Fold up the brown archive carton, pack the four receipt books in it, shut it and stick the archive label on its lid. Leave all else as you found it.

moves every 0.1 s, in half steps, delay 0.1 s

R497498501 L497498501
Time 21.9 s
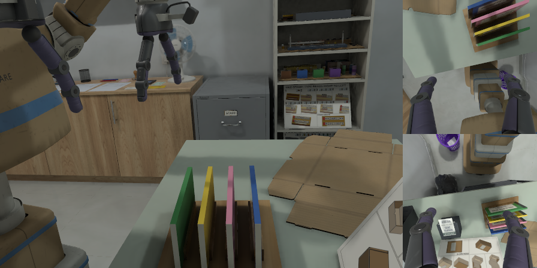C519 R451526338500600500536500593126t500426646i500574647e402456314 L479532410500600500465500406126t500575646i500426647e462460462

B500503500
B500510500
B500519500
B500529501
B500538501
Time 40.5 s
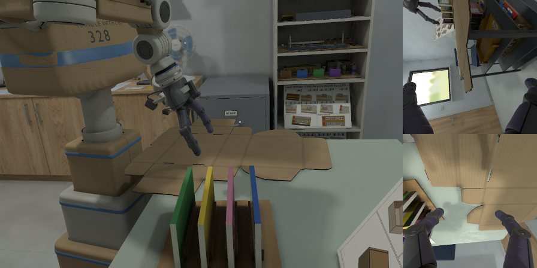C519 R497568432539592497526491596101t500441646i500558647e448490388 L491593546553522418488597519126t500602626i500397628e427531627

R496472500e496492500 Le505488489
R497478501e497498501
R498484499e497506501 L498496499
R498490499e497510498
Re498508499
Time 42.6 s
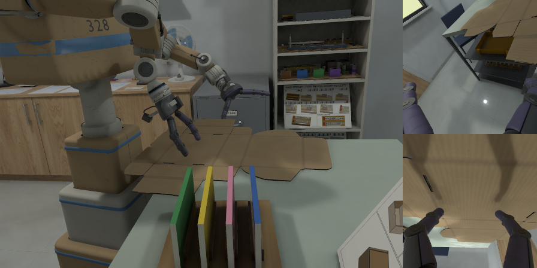C519 R487587469547587487527500596101t500441646i500558647e466494438 L542589556549548427413536465126t500602626i500398628e459530622

R493524500498500489500e487546509 L605494477487484539500
R494518498t500501500 L567496458492488528500
Ri500501500 L529502433496492517500
L489512417
L470516412
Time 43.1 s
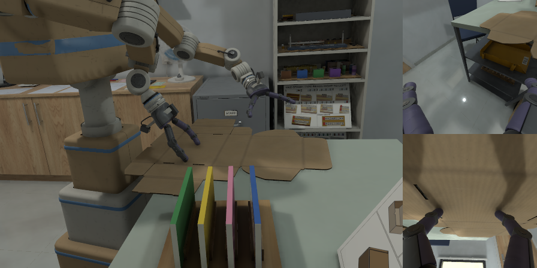C519 R487590469555582486526499597101t500440645i500557646e464502440 L562590547543554427412506453126t500602626i500398628e482531606

Rt500503501i500501501 L472530421497502498500
L483538430492504497500
Ri500501501 L487530428494504498500
Rt500503501 L481512422
Rt500504501i500502501 L479500421
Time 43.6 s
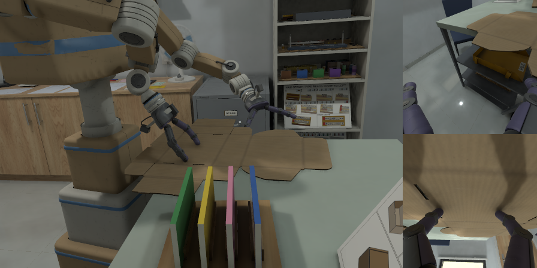C519 R487590469555582485526499596101t500440645i500558646e464502441 L557598526541551425411504454126t500602626i500398628e480538595

L478496422
Rt500504502 L480494431
L481488433
Rt500504502i500502502 L492468452501504498500
L503446466501506498500
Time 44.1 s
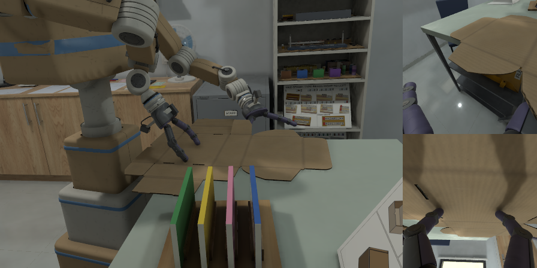C519 R487590469555582485526500596101t500440646i500558646e464502441 L552598508541551425411505454126t500601627i500398628e478543586

Rt500505501 L508432472500508500500t500501499
Rt500506501 L507426474499506502500
Ri500504500 L500428481499506502500t500503497e523482512
Rt500506501 L490430489501506503500t500504496
Ri500497501 L478436493501508503500
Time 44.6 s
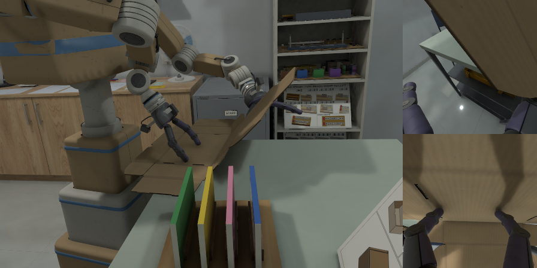C519 R487590469555582485527499596101t500441646i500558647e464502441 L553584501538551423408508461126t500599628i500398628e482540586

Rt500510501i500488501 L464446496502508501500t500504496
Rt500513501i500483501 L449460498500508500500t500504496
Rt500512501i500486501 L439472499500508500500t500505496
Rt500510501i500489501 L437492498500510500500t500506495
Rt500508501i500492501 L439514499500510500500
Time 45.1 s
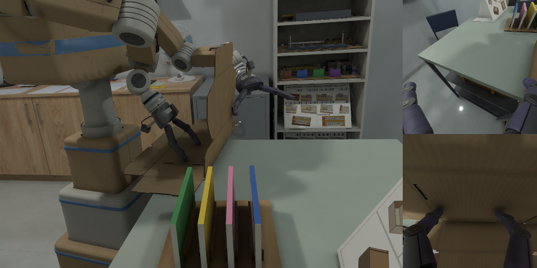C519 R487590469555582485527499596100t500440646i500557647e464502441 L544572500533551421406509466126t500599628i500398628e480540592

Rt500506501i500494501 L444532502501510498500t500505495
Rt500505501i500496501 L449542506501510498500t500505494
Ri500497501 L460540508
Rt500504501i500498501 L474532507499504497500t500506493
L512504510t500507493
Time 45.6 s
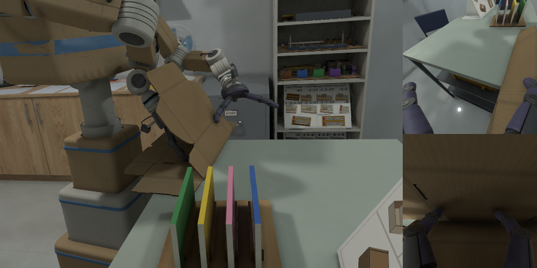C519 R487590469555582485527499596101t500440646i500557646e464502441 L531579501527551419404509473126t500599628i500398628e472542596

Rt500503501i500499501 L551482516t500509493
L578474523t500509492
L586484529t500506495
L576502544t500502498
L557516563t500501499
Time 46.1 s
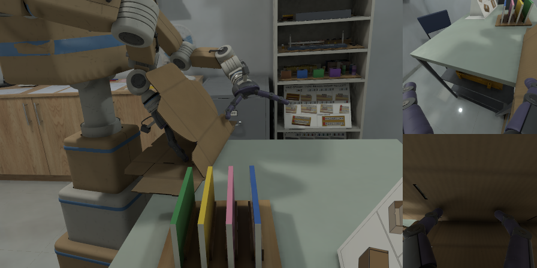C519 R487590469556582485527499596101t500439646i500557646e464502441 L543577506527551418404510474126t500601627i500398628e481538595

Ri500500501 L534510588t500500499
L510498604501498498500
L470494595499490494500
L443496575498482489500
L452496543496486491500
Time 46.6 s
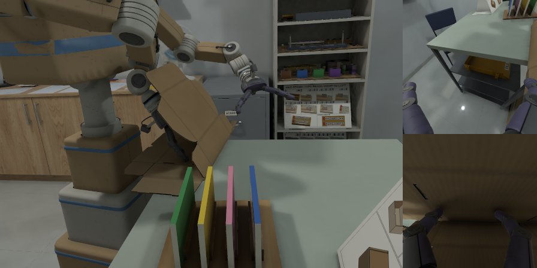C519 R487590469555582485527499596101t500439646i500557646e464502441 L550579528530550419405511472126t500600627i500398628e479533605

L479496515
hold
hold
hold
hold
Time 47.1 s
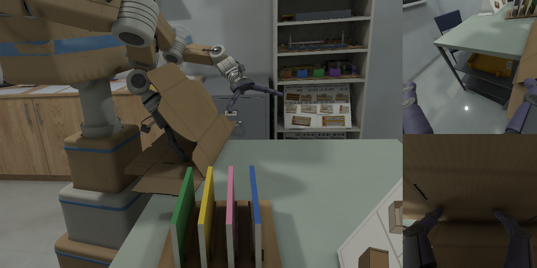C519 R487590469555582485527499596101t500440646i500557646e464502441 L544579533537548420407515466126t500600627i500398628e469534612

hold
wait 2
R493512496509498501500 L456498524498486492500
R493506496519498500500 L414498550495474485500e366500554
R493502496529500495500t500503501 L386500556495474485500
R493500493538500493500t500502501i500501500 L388504542496482488500
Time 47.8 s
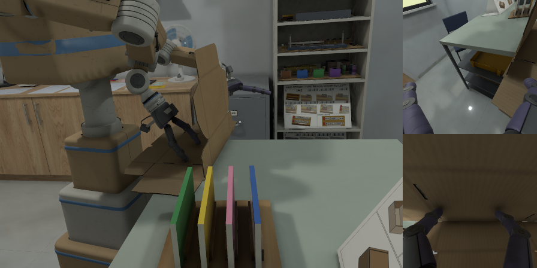C519 R487589469556582490526494596102t500439645i500557647e464501438 L533579540548544424413519455126t500600627i500398628e456535618

R492498490542498494500t500503501 L387514532497490493500
R491498492545498493500t500503501 L383518527
R484502485539494494500t500508503 L382522525
R500498500500500500500t500516505e501500503 L521496497500500500500
R502500489t500520505
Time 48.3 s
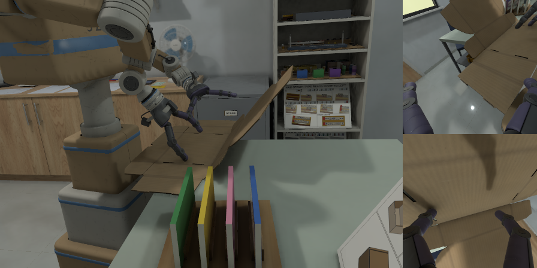C519 R488585472559580507531469590112t500429643i500558647e464497423 L505583548554542427416521450126t500600627i500398628e425528623

Rt500514503
Rt500501500
Rt500496499
R493496503503500502500t500494498 L490496501
R498496503493496519500t500495499 L466502512
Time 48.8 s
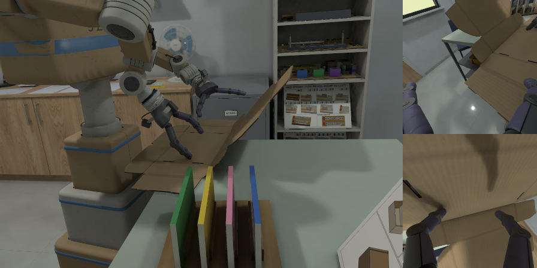C519 R489586470560580506530471591097t500444647i500558647e464498423 L515581546554541427416522450126t500600627i500398628e432530623

R498496503481492538500 L437506524
R496496502473488549500t500499500 L421508531498502499500
R494496501474488552500 L423512527
R503502499487492554500t500501500 L444526517
R508508498501496555500 L462542507
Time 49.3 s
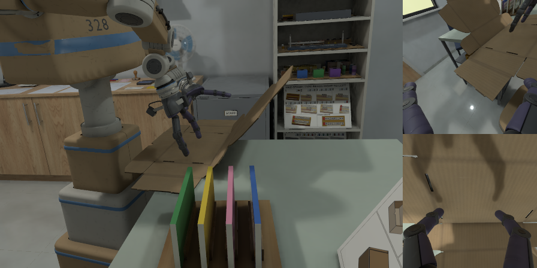C519 R488586471528596494528497596100t500441646i500558647e466491429 L500584552554541426416522451126t500600627i500398628e421524625

R511514498510500544500 L473550502
R508518498510500530500 L474548496
R502524497506500516500 L475532477
R499524497 L475514453
R496520495i500501500 L479502439
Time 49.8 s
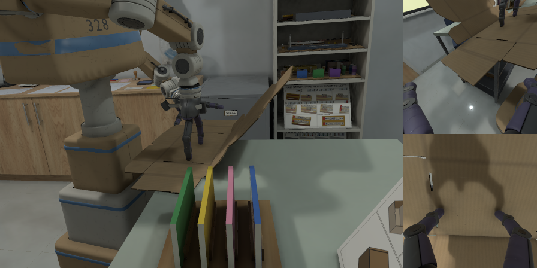C519 R490590471500600501527499596099t500441646i500557646e466493431 L493595550554540426416522451126t500600627i500398628e418527621

L480498435500500500500
L484496435
Rt500500501i500501501 L484494433
L483492430
L482486432t500502499
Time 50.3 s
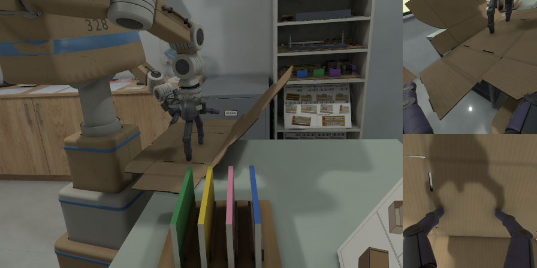C519 R490590471500600501527499596100t500441646i500558646e466493431 L488595534554540426416522451126t500600627i500398628e414533613

L486472455498498506500
L492460483497494512500
L502454497494492517500
Ri500502502 L512452496492490521500
L525456494493490522500t500502498
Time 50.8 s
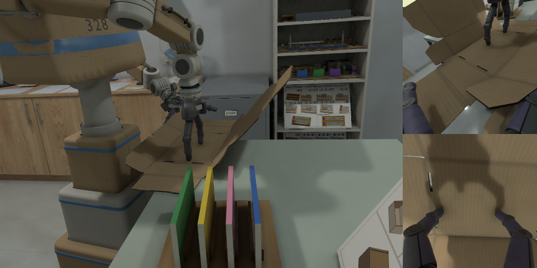C519 R490590471500600501526500596100t500441646i500557646e466493431 L487587527553543427416514447126t500601627i500398628e410534609

L536462492494490520500
R497518498i500503501 L544472490496490517500
L550482489496492514500
L551492487496492514500
L551502490497492512500
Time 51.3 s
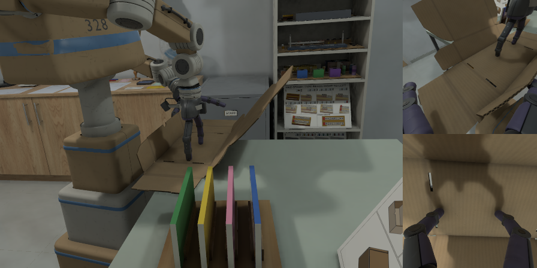C519 R490590471500600501527499596099t500441646i500557647e466493430 L497581524551547428418501442126t500602626i500398628e417536610

L545508489497492512500
Ri500504500 L537510490498492511500
L498500503
L460490517505500503500t500499500
L443496530517518504500
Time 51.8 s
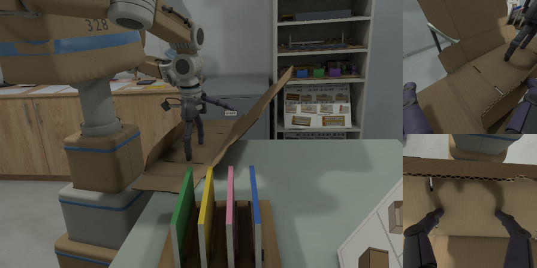C519 R490590471500600501527499596100t500441646i500557647e466493431 L501582524550550430421494439126t500602626i500398628e425540608

Ri500504500 L448508533528538504500
R495518497497500501500i500504500 L459518531532552509500
L471520527533550512500
L483516520522534510500
R495518497i500505501
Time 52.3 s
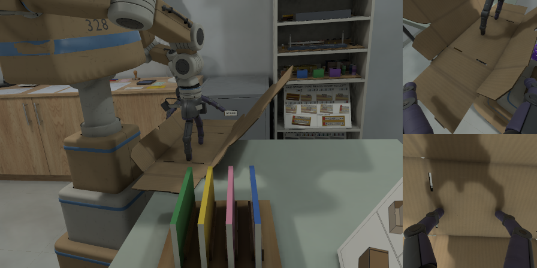C519 R490590471500600501527499596100t500441646i500557646e466493431 L490586531523569431405501470126t500601627i500398628e438532622

hold
hold
Rt500500501 L467498515513524501500t500494506i500507505
Ri500505500 L443498523522544502500t500488511i500513509
L474500514519538503500t500488510i500513508
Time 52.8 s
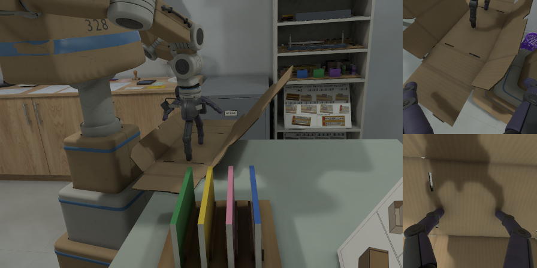C519 R490590471500600501527499596100t500442646i500558647e466493431 L485587533512574434402501483126t500598630i500401631e445529624

L527502496510522504500t500486510i500511507
L568500479505510503500t500486509i500508505
L583496467t500488507i500513508
L573488449t500490505i500513508
L551480435t500496501i500512506
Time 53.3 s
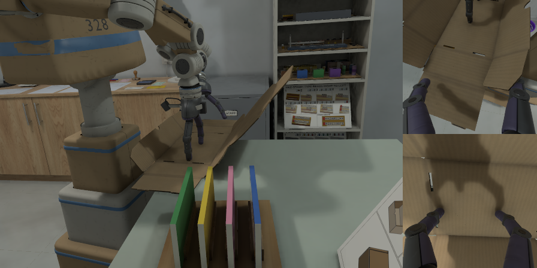C519 R490590471500600501527500596100t500442647i500558647e466493431 L496587530502578438400500497126t500577644i500419642e463530619

Ri500506500 L515478424t500506497i500512503
Rt500500499 L485482419501500498500t500508496i500512501
L459492427i500512500
L442502442i500511500
L435510456i500511500
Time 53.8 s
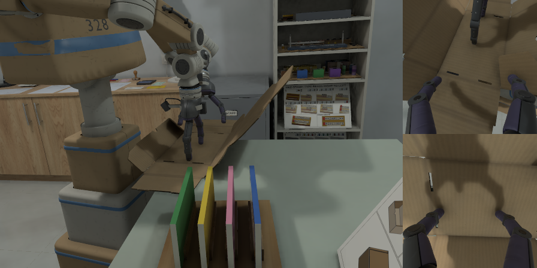C519 R490590470500600501527499596100t500442645i500558647e466493430 L495584512502579438400500498126t500581642i500438647e473538604

Rt500499501 L446512470i500511500
L499494497i500511500
L560472521i500511500e550466515
L594468546i500512500e564446534
L592478556503502499500t500485506i500505500e550446537
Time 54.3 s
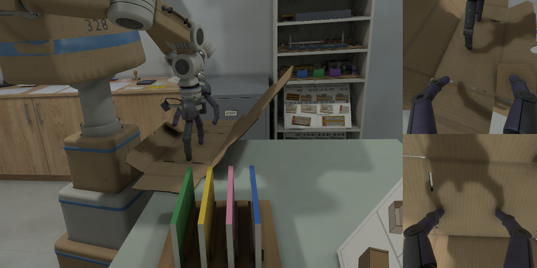C519 R490590470500600501527499596100t500442646i500558647e466493431 L496582510502579438400500497112t500582641i500454647e474539601

L572486555512514493500t500470508i500521497e553444524
L546490546521528485500t500457506i500539489e564440508
L529498540532540480500t500491499i500501500e573436490
L518504535538546477500t500498497e574438473
L512504534541548476500t500501497i500479505e571440460
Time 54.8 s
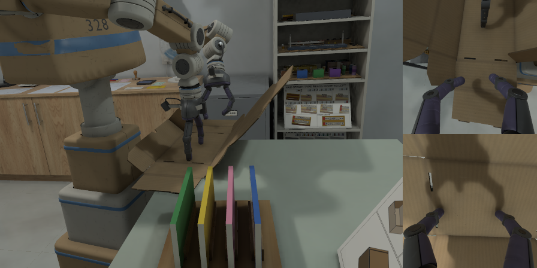C519 R490590471500600501527499596100t500441646i500558647e466493430 L510581523499588452402510520056t500550648i500478644e489524605

L508504531542548475500t500490499i500490501e564444455
L508504531542550475500t500487499e558444447
L515506529541550476500t500487499i500520496e553444443
L546510513534552477500t500497500i500499500e546446439
Ri500506499 L580516494525552476500t500499500e539450439
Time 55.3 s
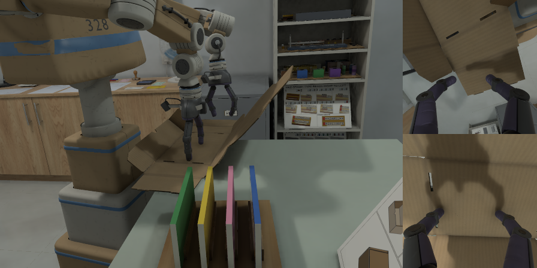C519 R490590471500600501527499596100t500441646i500558647e466493431 L514583532507599486425514564050t500538646i500471645e505509594

L591520480517548480500e533452438
L584520473516542486500i500495500e525466431
L541512465513522509500e518478419
Ri500506500 L496506462512504529500e514478407
L456498477513494546500e509470415
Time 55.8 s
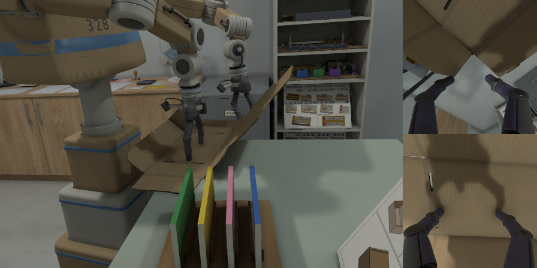C519 R490590471500600500527500596100t500441646i500558646e466493431 L532588527509600498451506587060t500538646i500462646e513499577

Rt500499501 L433492500514490549500e506472435
Ri500506501 L421486512510492533500e503474481
L415482510e503474518
L412482496494504494500e505476529
L421486476485508479500e502488523
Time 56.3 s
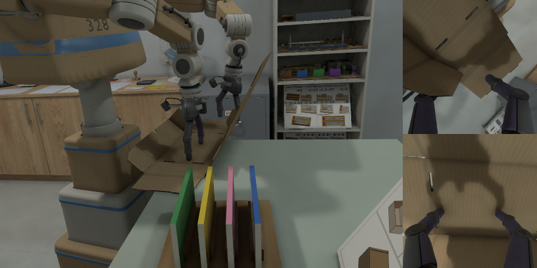C519 R490590471500600500527500596100t500442647i500558646e466493431 L514586527483598505447486584060t500538646i500461646e514491567

L440492450477508469500
L462496429470508465500i500501500
Rt500499500 L491506421473504471500
L513512420478502479500
L527516427485500490500i500499501
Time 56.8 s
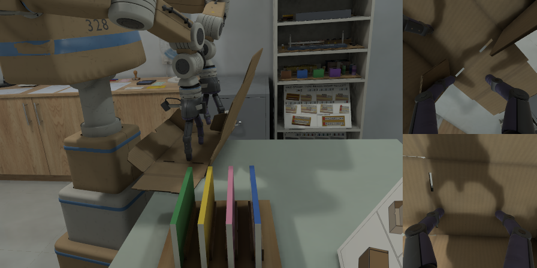C519 R490590471500600500527500596100t500442647i500558647e466493431 L505586512508599485452517586058t500538646i500463646e514492568

Ri500507500 L527510446
Rt500499500 L494490501i500498501
L455468556502500497500i500497500e507478538
L432460587i500498500
L436460585503498502500
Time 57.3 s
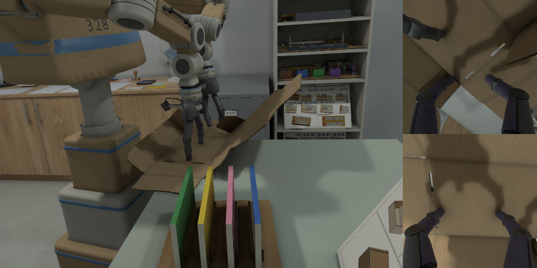C519 R490590470500600501527499596100t500442646i500558647e466493431 L503584511512597481453522585059t500538646i500462647e514493567

L473468549508486524500
L512476510514480545500i500500499
Ri500506499 L521480508509498539500
L510484530498526518500
Rt500498499 L498494556488550497500
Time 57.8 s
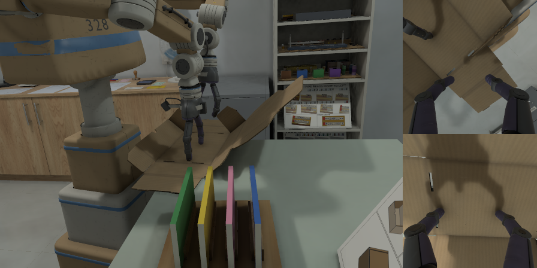C519 R490590470500600501527499596100t500442646i500558647e466493431 L500577521491599487446506584060t500538646i500462646e514488577

L493500567481564488500
Rt500498500 L489502569479568484500
L489502569479570482500
L489504569479568482500
L489504562480564483500
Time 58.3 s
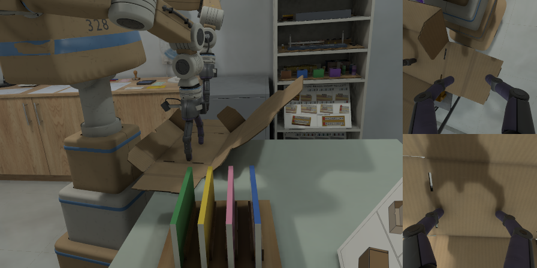C519 R490590471500600501527499596101t500441646i500558646e466493431 L499578537492597475501525597060t500538646i500462646e508488601

L492502538488542490500
Ri500506501 L497500512496518495500
Rt500499501
hold
L496500507498500499500t500507500i500494500
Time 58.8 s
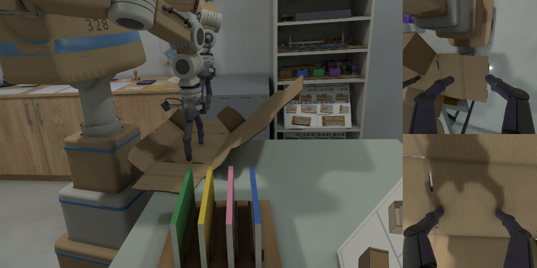C519 R490590471500600501527499596100t500441646i500558647e466493430 L498579544491595470527531591060t500538646i500462646e500488613

L492512542496496491500t500518500i500482500
Rt500499500 L487526580493494481500t500529500i500471500
L486532596492492476500t500529500i500471500
L489534600493490474500t500520500i500480500
L489532600493490474500
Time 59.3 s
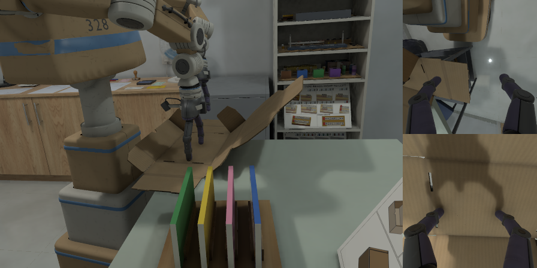C519 R490590471500600501527499596100t500441646i500558647e466493430 L496584560505594466527532591123t500570646i500431647e486489627

Ri500507499 L489534595492492476500t500503500i500498500
L492546564495494482500t500499500
L498564529
L503574499
L506576487499500497500
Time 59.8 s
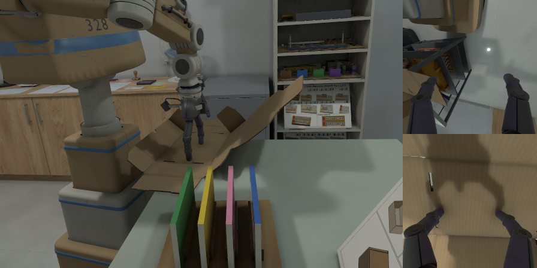C519 R490590470500600501527500596101t500441646i500558646e466493430 L495597576519591462526532591126t500574646i500426647e471488636

L502546475
L499514464
L496496457
L498490458
Ri500506500 L498474470
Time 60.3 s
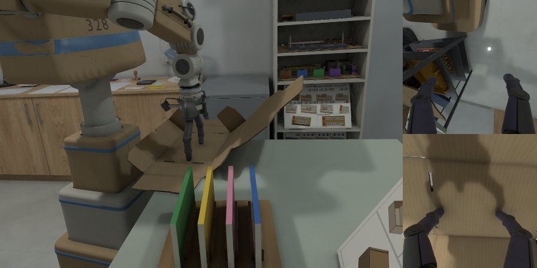C519 R490590471500600501527500596101t500441646i500558646e466493431 L496606568520590462527532591126t500574646i500426647e480497630

L499454483
L499438487
L499428483
L498424477
L497422467499500502500i500499500
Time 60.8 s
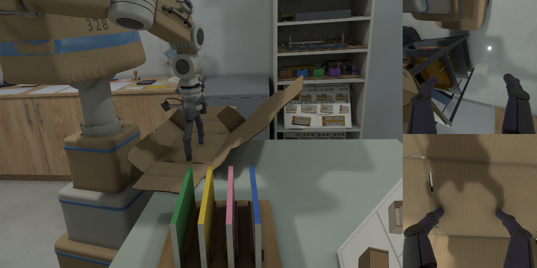C519 R490590471500600500527500596101t500441646i500558646e466493431 L496592564521590462527532591126t500574646i500426647e478492632

L504432457496502510500
L513444449493506519500
L526464441486510529500i500499499
L535478434482512536500
Ri500505500 L536484428476514537500i500498499
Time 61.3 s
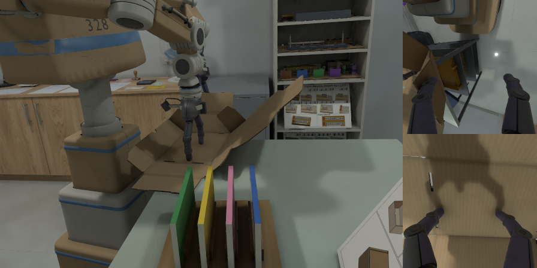C519 R490590471500600500527500596101t500441646i500558646e466493431 L499579551506589455526542587126t500574646i500428647e482489631

L529486424472514532500
L516490420472510525500i500496499
Ri500505501 L503492417478506517500i500496498
L494498416482502510500
L491502421485500505500
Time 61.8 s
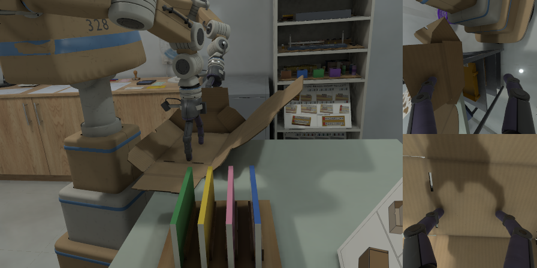C519 R490590471500600501527499596101t500441646i500558646e466493431 L503576531481576438521565573126t500574646i500426647e495493619

L493502448490498501500
L496500481496498500500
Rt500500501i500505500
Li500499500
hold
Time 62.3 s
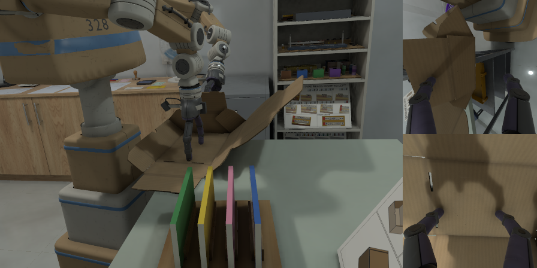C519 R490590471500600501527499596101t500441646i500558647e466493430 L502577522480572433520570569126t500574646i500425646e498498613

L500496504503500499500t500495500i500504501
L510488540512502496500t500488500i500512501
L523478579523502493500t500489500
L530462595535500489500t500491499i500512500
Rt500500499i500505499 L530450590546500487500t500494500i500511500
